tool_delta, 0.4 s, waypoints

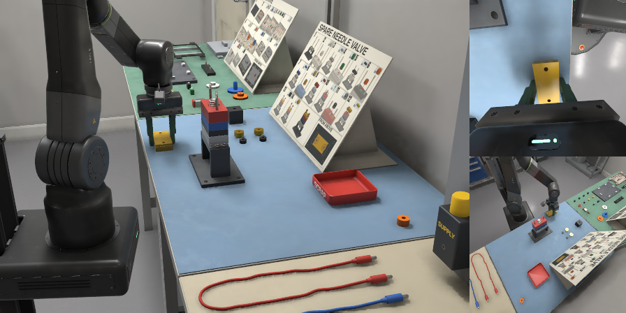R -197 584 1407, 0 100 0, -97 0 -24, 44. Base. Camera 598, -1 41 91, 100 1 0

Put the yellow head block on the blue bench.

R499500500500500500514 B500500500
